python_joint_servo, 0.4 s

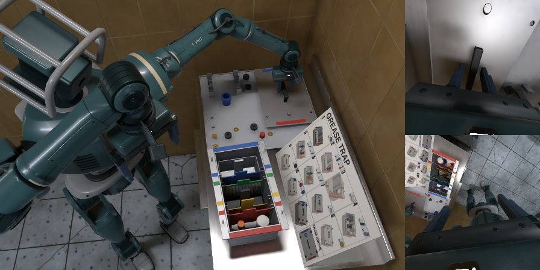R joints 133 3 -79 67 -52 115 -103, 351 29 562, 0 0 -100, 0 -100 0, 110. L joints 62 96 -104 58 118 -57 -87, 195 744 59, 0 1 -100, -63 -77 -1, 36. Torso joints 493. Base. Camera 703 -107 1144, -45 34 -83, 69 72 -7
right.servo_j([2.316, 0.059, -1.381, 1.177, -0.909, 2.007, -1.797])
right.gripper.move(0.110)
left.servo_j([1.077, 1.681, -1.818, 1.006, 2.063, -0.994, -1.515])
left.gripper.move(0.036)
torso.move(0.493)
base.move(0.000, 0.000, 0.000)

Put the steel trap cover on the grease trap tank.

left.gripper.move(0.002)
